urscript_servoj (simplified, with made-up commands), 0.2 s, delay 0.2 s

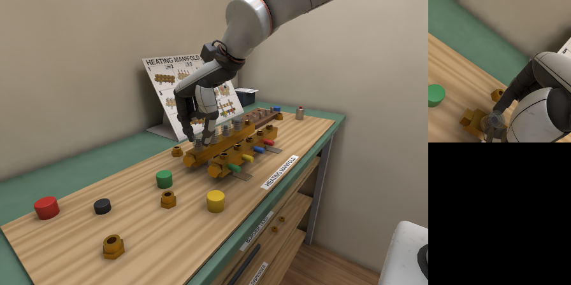R joints -13 -1 112 -20 38 6, 610 133 98, 0 0 -100, 100 7 0, 12, tips 21 42 177, 22 87 179, 9 64 89, -14 61 80, -31 59 72. Torso joints 325. Base. Camera 209 499 321, 63 -66 -41, -73 -68 -2
servoj([-0.2355, -0.0163, 1.9513, -0.3458, 0.6694, 0.1038])
rq_move(232)
set_thumb([0.021, 0.042, 0.177])
set_index([0.022, 0.087, 0.179])
set_middle([0.009, 0.064, 0.089])
set_ring([-0.014, 0.061, 0.080])
set_little([-0.031, 0.059, 0.072])
set_torso([0.325])
set_base([0.000, 0.000, 0.0000])

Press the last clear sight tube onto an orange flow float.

servoj([-0.2215, -0.0338, 1.9236, -0.3341, 0.7189, 0.0545])
rq_move(220)
set_thumb([0.021, 0.038, 0.176])
set_index([0.022, 0.091, 0.178])
set_middle([0.009, 0.064, 0.091])
set_little([-0.030, 0.058, 0.073])
